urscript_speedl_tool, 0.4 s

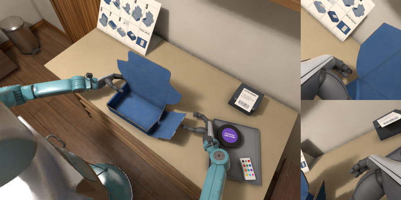R 192 771 323, -74 34 58, 67 23 71, 83, tips 15 -3 125, 21 96 125, 4 96 125. L -127 769 519, 93 19 -32, -25 -32 -91, 83, tips 15 2 124, 21 -96 126, 4 -96 125. Base. Camera 833, 1 87 49, 100 -1 0

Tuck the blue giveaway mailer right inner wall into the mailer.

speedl(in_tool([0.027, -0.021, 0.121, 0.18, 0.07, 0.21]), a=5) # right
rq_move(32) # right
set_thumb([0.000, 0.000, 0.000]) # right
set_index([0.000, 0.000, 0.000]) # right
set_middle([0.000, 0.000, 0.000]) # right
speedl(in_tool([0.000, 0.000, 0.000, 0.00, 0.00, 0.00]), a=5) # left
rq_move(75) # left
set_thumb([0.000, 0.000, 0.000]) # left
set_index([0.000, 0.000, 0.000]) # left
set_middle([0.000, 0.000, 0.000]) # left
set_base([0.000, 0.000, 0.000])
